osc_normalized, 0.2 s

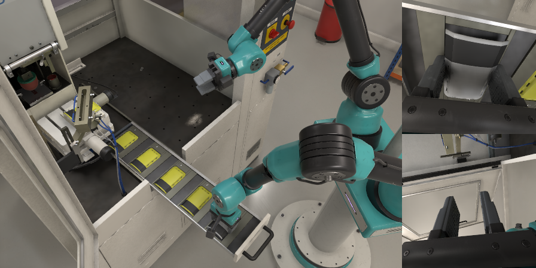R 629 -209 390, 93 28 -25, -21 -17 -96, 33. L 597 94 16, 1 0 -100, 62 -78 0, 65. Camera 761 580 1098, -11 -63 -77, -99 17 0

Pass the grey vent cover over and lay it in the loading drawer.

[0.000, 0.000, 0.000, 0.000, 0.000, 0.000, 0.29, 0.000, 0.000, -0.013, 0.000, 0.000, 0.000, -0.26]
